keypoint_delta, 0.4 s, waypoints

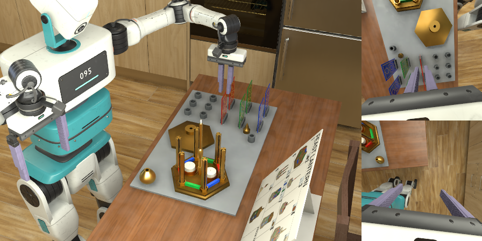R -360 829 917, 0 100 0, -57 0 -82, 128. L 154 967 1451, 0 100 1, -93 0 36, 18. Base. Camera 1997, -1 61 79, 100 1 0

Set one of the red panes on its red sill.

R500500500 L503537498 B500500500
